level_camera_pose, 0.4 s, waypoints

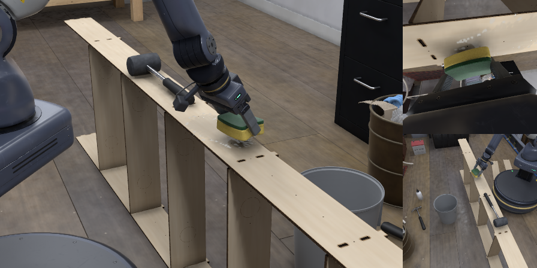R 76 536 1248, 42 84 33, -62 0 78, 81. Camera 1078, -1 41 91, 100 1 0
R519634562542584533438500578081

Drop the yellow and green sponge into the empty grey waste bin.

R519634562542584533438500578080
